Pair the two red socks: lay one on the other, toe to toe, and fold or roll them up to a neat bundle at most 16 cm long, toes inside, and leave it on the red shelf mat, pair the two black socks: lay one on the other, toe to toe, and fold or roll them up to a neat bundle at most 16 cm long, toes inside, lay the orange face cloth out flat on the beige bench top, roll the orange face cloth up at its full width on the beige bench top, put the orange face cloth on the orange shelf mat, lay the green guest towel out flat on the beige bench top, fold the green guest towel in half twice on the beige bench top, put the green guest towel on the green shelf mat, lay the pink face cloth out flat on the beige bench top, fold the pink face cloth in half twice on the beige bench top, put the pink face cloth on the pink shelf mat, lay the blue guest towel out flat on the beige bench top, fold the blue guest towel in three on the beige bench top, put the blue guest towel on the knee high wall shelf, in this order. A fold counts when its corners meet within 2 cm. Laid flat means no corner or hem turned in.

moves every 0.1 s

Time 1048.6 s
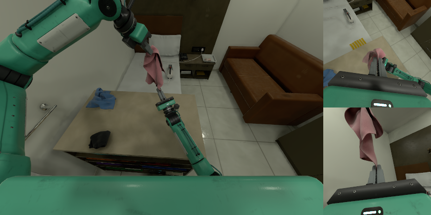C548 R492607384458448574587500550002e558651262 L485549373543579544572499431004e381542321 E500550

hold
hold
hold
R502498499
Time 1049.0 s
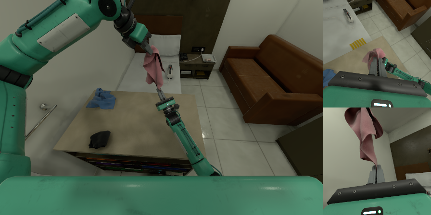C548 R492607384458448574587500550002e558651262 L485549373543579544572499431004e381542321 E500550

R507491499495501497500
R514484498489502494500
R518481498486502493500
R518482498486502493500
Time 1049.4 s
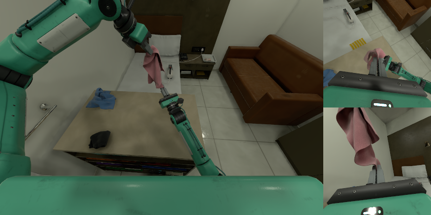C548 R497602384456461581588500548002e562652260 L485549373543579544572499430004e381542321 E500550

R518481499487502493500
R517481499487503493500
R516481499486503493500 L500500499
R515481499486502493500
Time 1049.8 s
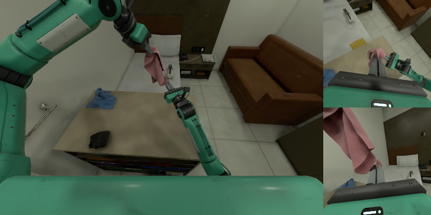C548 R504593383456486589590500544002e566650264 L485549373543579544572499431004e381542321 E500550

R514480498486501493500 L498500498
R512479498486501493500 L497500499
R511478497486500493500 L497501499
R509478497486500493500 L496501498
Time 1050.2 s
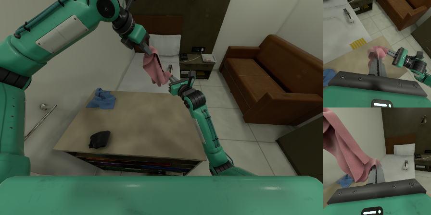C548 R509585383456509590590500544002e570646277 L484550373543579544572499431004e380542320 E500550

R509478497486500493500 L496501497
R510478497486500493500 L496501497
R511478497486500493500 L496501498
R510479497486500493500 L496502498
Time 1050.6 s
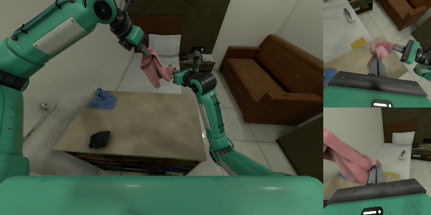C548 R513577382458529586590500544002e572636294 L482550373543579544572499430004e378543319 E500550

R509479497486500493500 L496502498
R508480497487500493500 L496501498501500500517
R506481497488496493500 L496501497
R504482497489493494500 L496501497500500500537
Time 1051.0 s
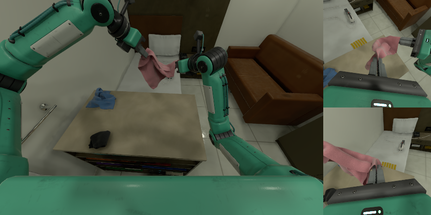C548 R516567381460551576588499547002e572623309 L480552372543578545572500431004e376544318 E500550

R503483497490491494500 L497501497
R503484496491491495500e508470522 L496501497500500500540
R502483496491491495500e517467521 L494500496500500500540
R502483496492490494500e520465520 L492500493500501500531
